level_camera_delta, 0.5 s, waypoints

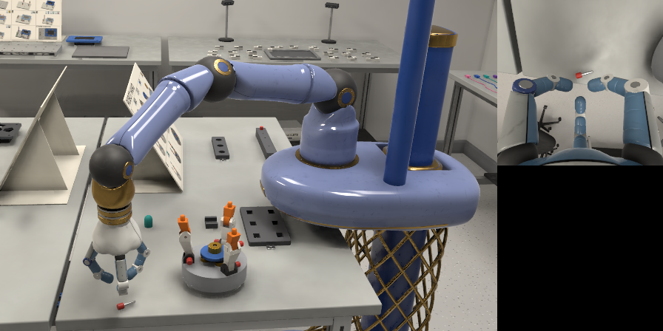R -215 648 932, 0 100 7, 98 1 -20, 26, tips 0 -21 133, 18 11 133, -18 11 133. Base. Camera 1526, 2 39 92, 100 -4 0

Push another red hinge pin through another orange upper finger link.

R495526495493422497499t500500499i501500500m500500500 B500500500
